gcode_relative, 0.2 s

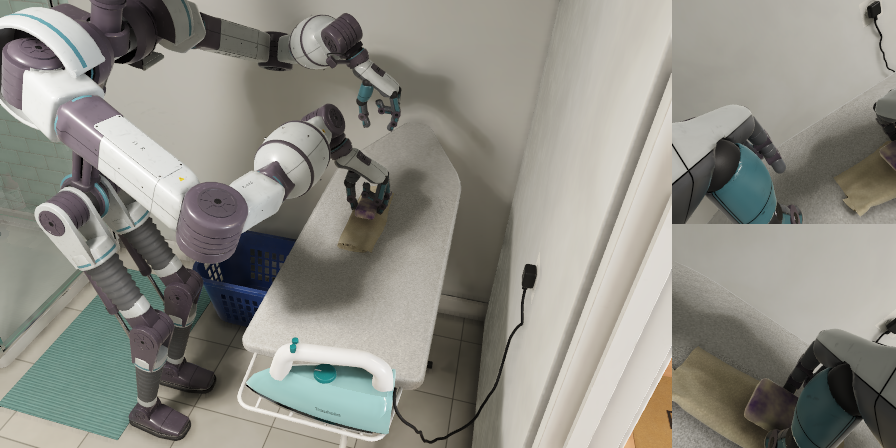R 664 107 928, 0 0 -100, 100 -1 0, 29, tips 22 24 153, 22 91 155, 9 56 79. L 643 302 1069, 0 0 -100, -100 0 0, 27, tips 22 -25 153, 22 -91 154, 9 -54 93. Camera 911 -1093 1755, -22 78 -59, 96 28 1

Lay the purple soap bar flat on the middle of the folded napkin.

T1 G91 G1 X-0.2 Y-0.3 Z-1.6 A0.0 B0.0 C0.0 S13.5
T2 G91 G1 X0.0 Y-0.2 Z0.0 A0.0 B0.0 C0.0 S27.1
